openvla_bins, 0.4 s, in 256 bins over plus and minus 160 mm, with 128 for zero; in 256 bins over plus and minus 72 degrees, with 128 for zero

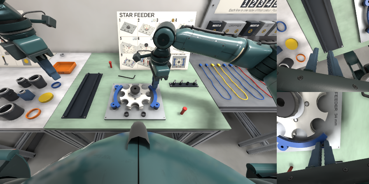R 76 -35 454, -2 65 76, -16 -75 64, 8. L -290 -61 333, 1 67 75, 82 42 -38, 22. Base. Head 0 49. Camera 372, 0 -66 -75

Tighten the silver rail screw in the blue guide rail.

128 128 128 126 186 195 0 128 128 128 128 128 128 52 128 128 128 128 128
